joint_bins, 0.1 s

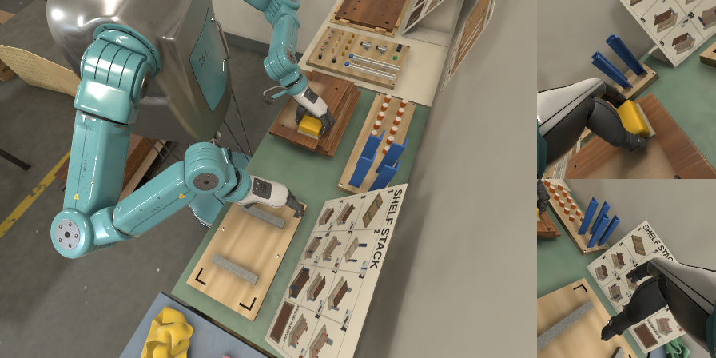R joints -22 55 31 141 51 -80 28, 344 -375 213, 0 0 -100, 100 0 0, 96, tips 15 -12 123, 21 106 124, 4 106 125. L joints 58 10 -82 104 17 -84 69, 425 -60 115, 4 -1 -100, -95 32 -4, 63, tips 14 -3 125, 20 -80 126, 4 -81 126. Torso joints 363. Base. Camera 404 -595 808, -12 44 -89, 99 14 -6

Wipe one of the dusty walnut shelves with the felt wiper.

128 128 128 128 128 128 128 255 128 128 128 128 128 128 128 128 128 128 127 128 127 128 128 128 127 128 128 128 128 128 128 128 128 128 128 128 128 128
